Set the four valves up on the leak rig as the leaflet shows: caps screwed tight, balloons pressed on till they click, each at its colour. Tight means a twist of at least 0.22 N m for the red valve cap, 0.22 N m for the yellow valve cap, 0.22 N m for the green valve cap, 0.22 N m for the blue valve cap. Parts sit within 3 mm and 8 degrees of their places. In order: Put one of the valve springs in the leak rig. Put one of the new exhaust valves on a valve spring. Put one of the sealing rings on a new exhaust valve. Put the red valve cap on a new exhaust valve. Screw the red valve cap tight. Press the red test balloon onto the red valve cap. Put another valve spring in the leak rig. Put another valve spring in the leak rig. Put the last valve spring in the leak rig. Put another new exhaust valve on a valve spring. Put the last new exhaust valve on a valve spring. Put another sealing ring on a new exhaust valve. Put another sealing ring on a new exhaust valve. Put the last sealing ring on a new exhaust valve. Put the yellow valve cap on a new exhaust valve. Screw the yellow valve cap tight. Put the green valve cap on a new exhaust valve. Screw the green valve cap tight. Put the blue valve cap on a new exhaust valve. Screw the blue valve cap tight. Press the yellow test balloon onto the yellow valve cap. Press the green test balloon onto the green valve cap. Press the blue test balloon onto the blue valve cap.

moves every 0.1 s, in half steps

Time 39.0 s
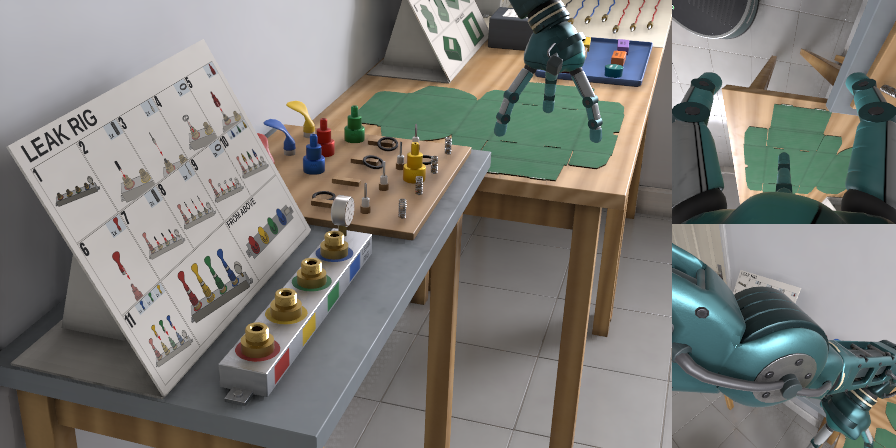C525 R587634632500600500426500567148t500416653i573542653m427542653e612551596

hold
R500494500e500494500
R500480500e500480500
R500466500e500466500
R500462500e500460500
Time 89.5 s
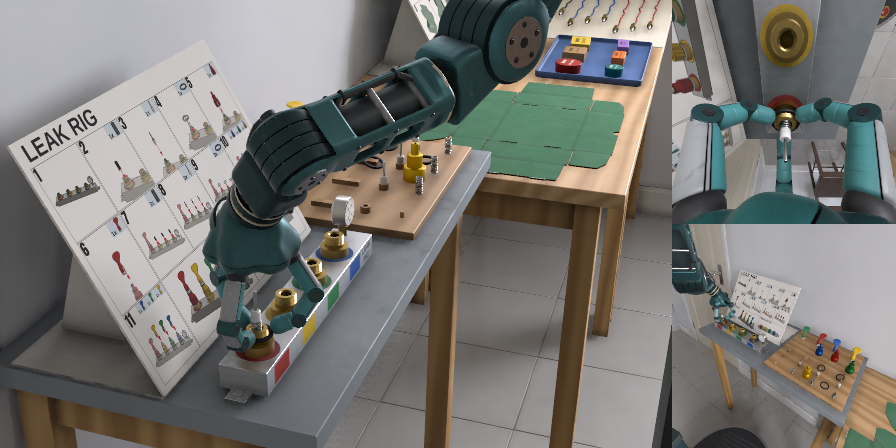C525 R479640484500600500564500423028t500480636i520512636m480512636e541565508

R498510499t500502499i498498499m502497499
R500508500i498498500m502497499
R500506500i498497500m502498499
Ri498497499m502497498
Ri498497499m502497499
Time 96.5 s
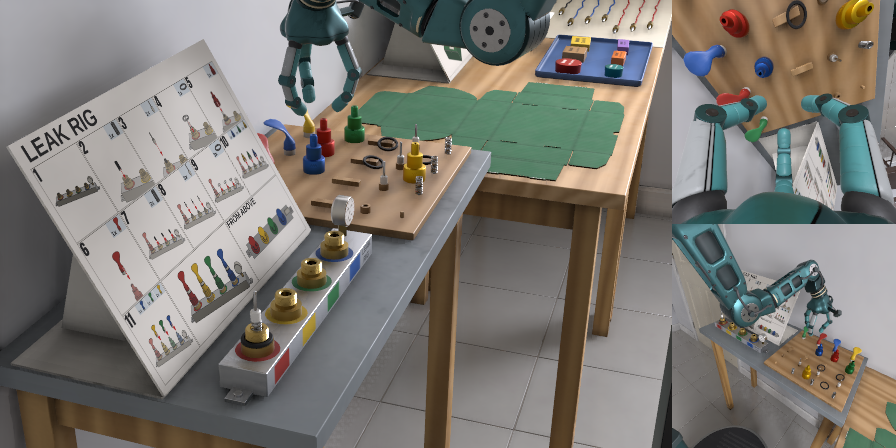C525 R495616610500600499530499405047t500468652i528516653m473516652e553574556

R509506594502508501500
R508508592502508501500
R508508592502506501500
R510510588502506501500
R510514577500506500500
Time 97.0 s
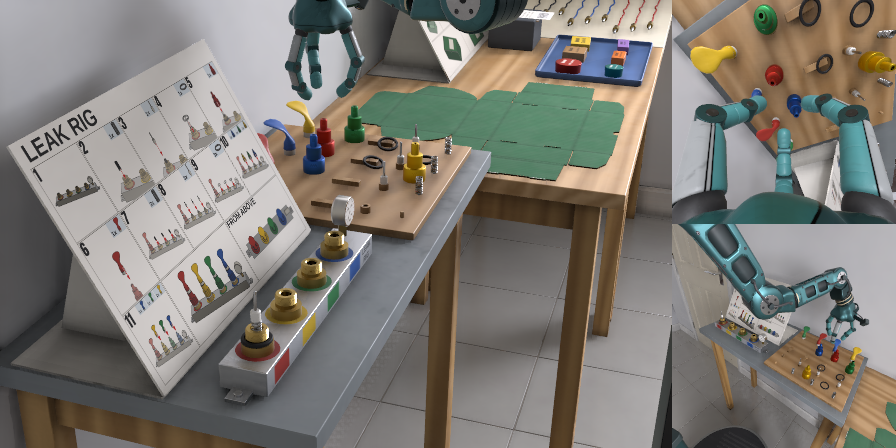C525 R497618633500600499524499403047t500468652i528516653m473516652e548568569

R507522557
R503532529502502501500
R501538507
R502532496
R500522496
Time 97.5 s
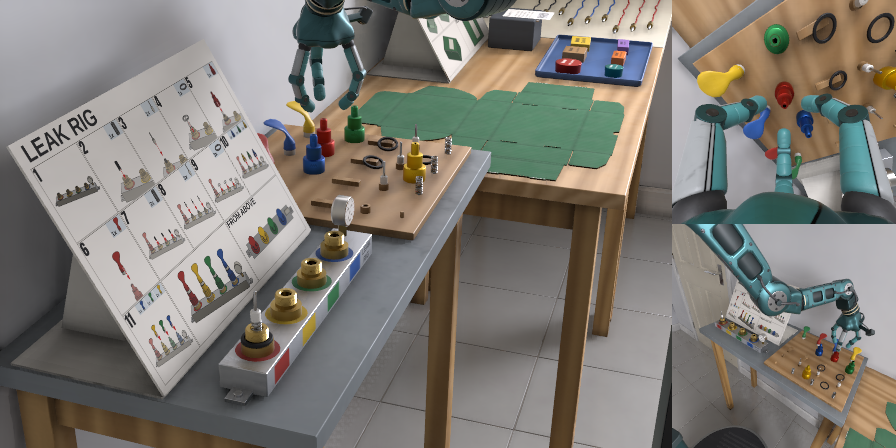C525 R497626638500600500522500403047t500468652i528516653m473516652e547565574

hold
hold
hold
hold
R500510500
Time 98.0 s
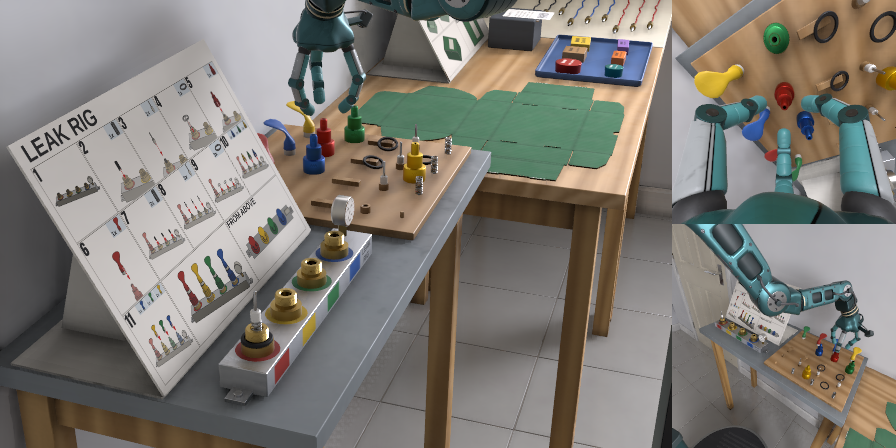C525 R497627638500600500522500403047t500468652i528516653m473516652e547565574

R500520500
R500530500
R500534500
R500540500
R500540500
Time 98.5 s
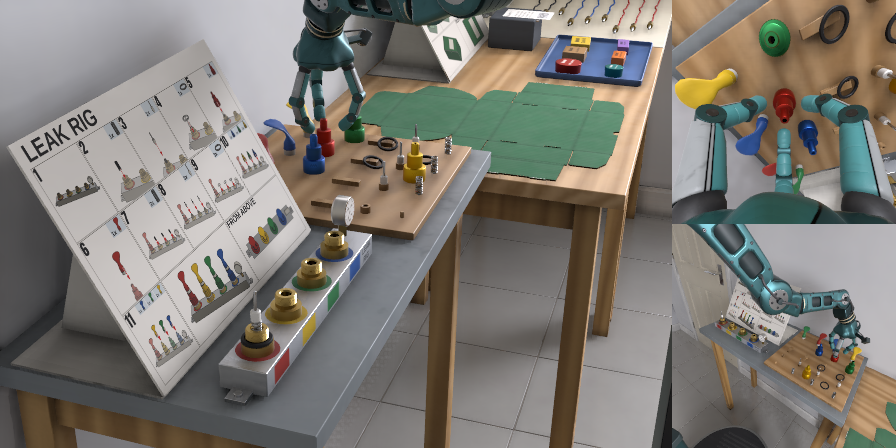C525 R497634638500600500523500403047t500468652i528516653m473516652e546564575

R500542500
R500540500
R500532500
R500522500
R501512498
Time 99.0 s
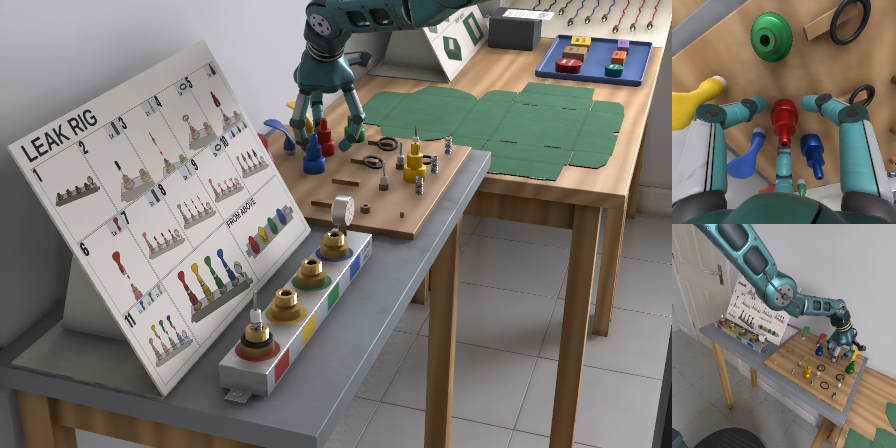C525 R497644638500600500522500403047t500468652i528516653m473516652e544562577

hold
hold
hold
Rt500505500i495497500m504498500
hold
Rt500505500i495497500m504498500
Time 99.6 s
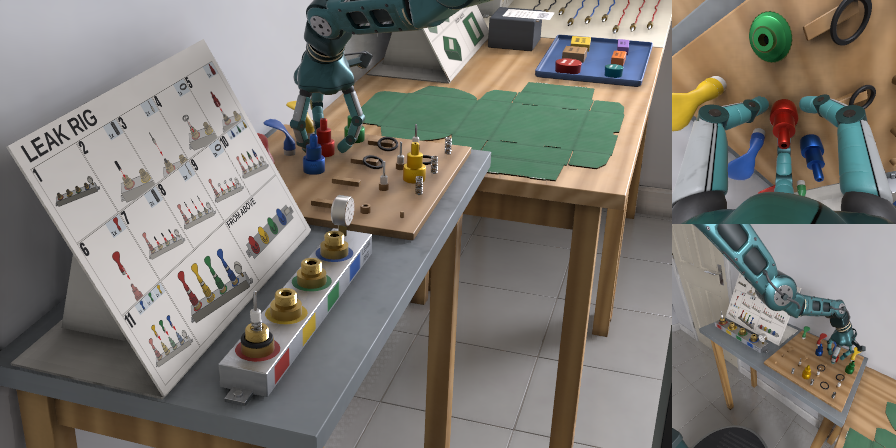C525 R497644638500600500523500403041t500471652i525514653m475514652e544562577

Rt500505500i495497500m504498500
Rt500505500i495497500m504498500
Rt500505500i495497500m504498500
Rt500505500i497498500m501500500
Rt500504498i494497497m505497498
Rt500509496i486492493m513492494
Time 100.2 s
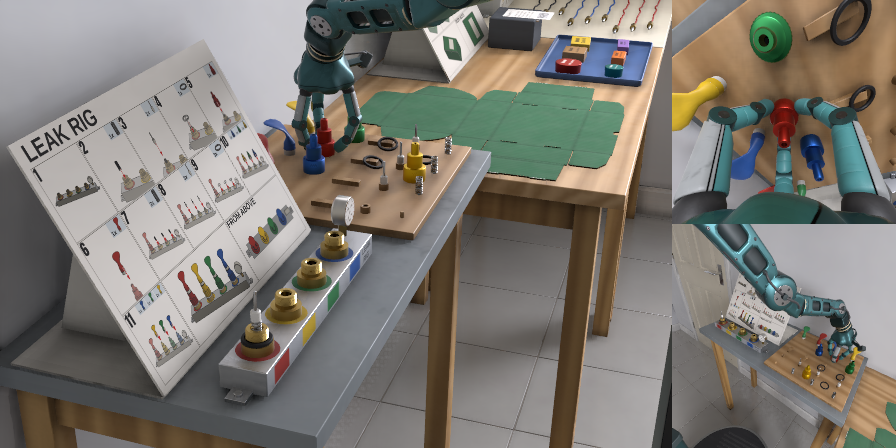C525 R497644638500600500522500403031t500477653i520511653m478513653e544562577

Rt500515493i479488488m521488489
Rt500516493i479488488m521488489
hold
Rt500515493
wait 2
R499488502
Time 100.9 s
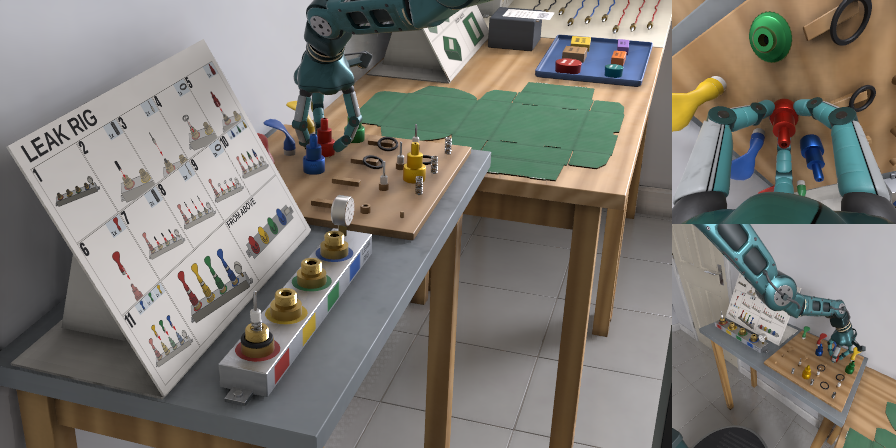C525 R497644638500600500522500403028t500479652i519511652m479512652e544562577

R499476502
R500462500
R500454494
R497442480
R495436464500498500500
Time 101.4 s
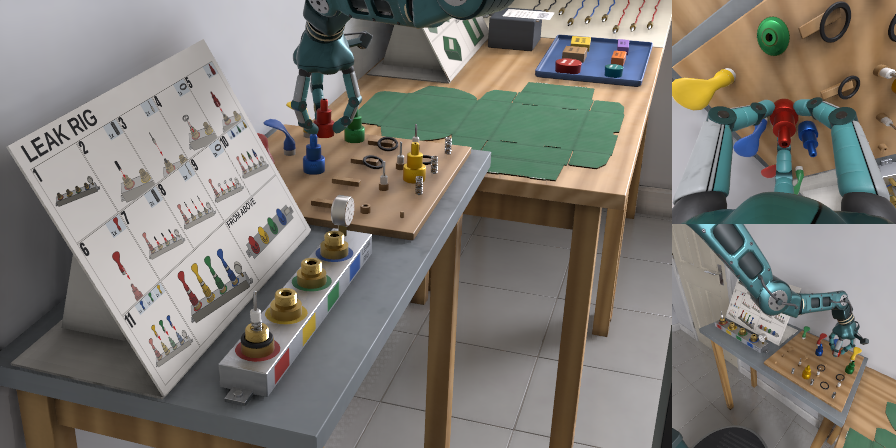C525 R497634637500600500522500403028t500479652i519511652m479512652e547565573

R493432454
R493434448498498499500
R493448432498496499500
R494466418
R493478405499496497500
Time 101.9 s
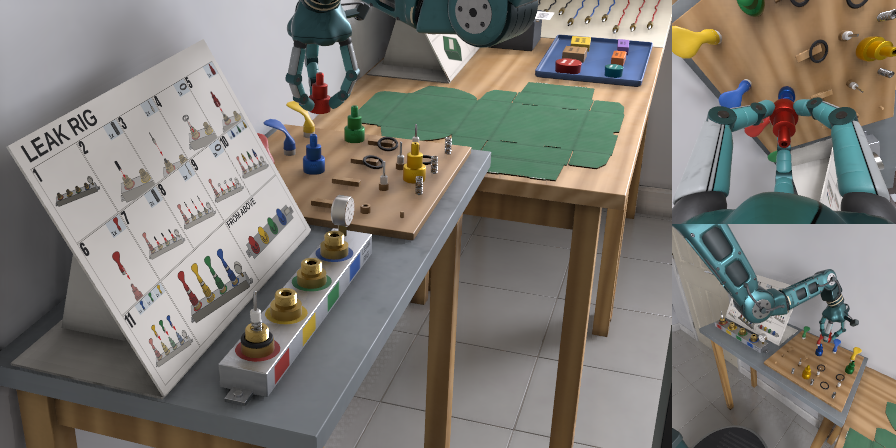C525 R496619622500600500525500403028t500479652i519511652m479512652e551571563

R492484397498494499500
R491486395498494499500
R491486395498494499500
R490484397
R490484397498496499500
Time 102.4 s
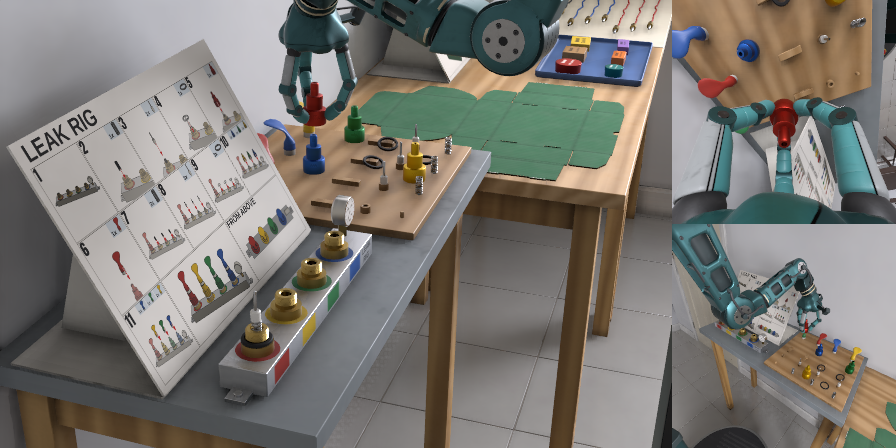C525 R494616598500600500529500404028t500479652i519511652m479512652e556576551

R490490397500494500500
R489496394500494500500
R486500395498494499500
R485500394498494499500
R484500396498494499500
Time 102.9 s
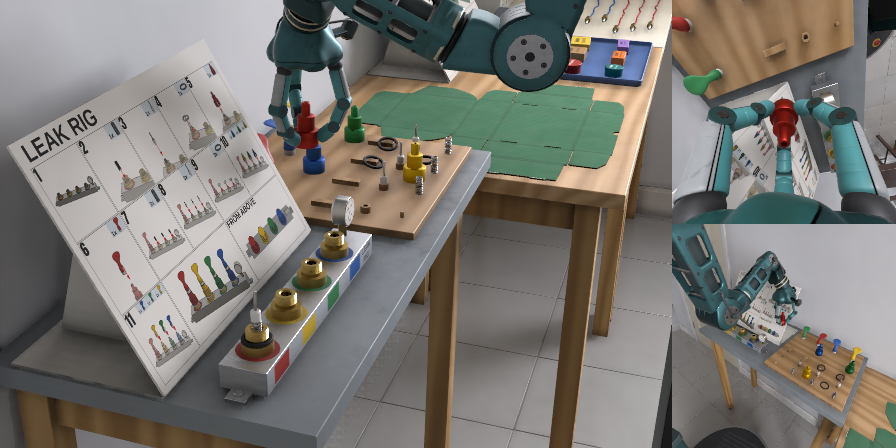C525 R491614568500600501534501406028t500479652i519511652m479512652e559578542

R484500396498494499500i480490489
R486500397498494499500
R486500397498494499500
R486500397498494499500i480490489
R485500394500494500500i480490489
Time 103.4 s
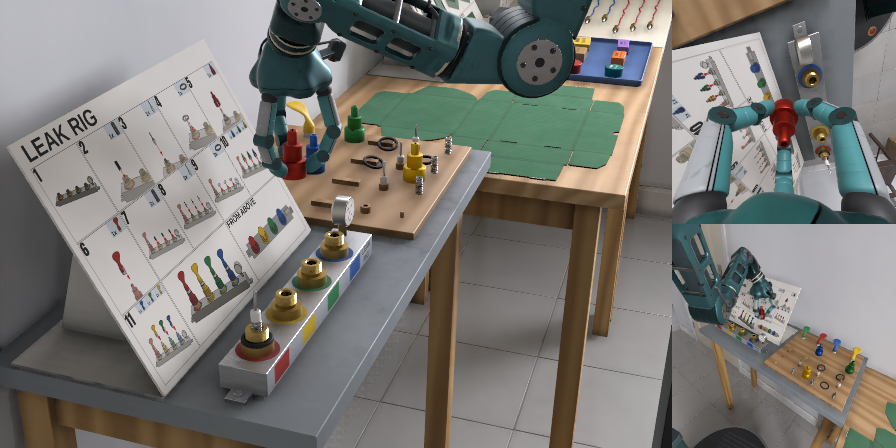C525 R488614542500600500539500408028t500479652i519511652m480512652e556577534

R485502394500494500500i480490489
R484502396498494499500i480490489
R486500397498492499500i480490489
R486500397497492501500i480490489
R486500397497494501500i480490489
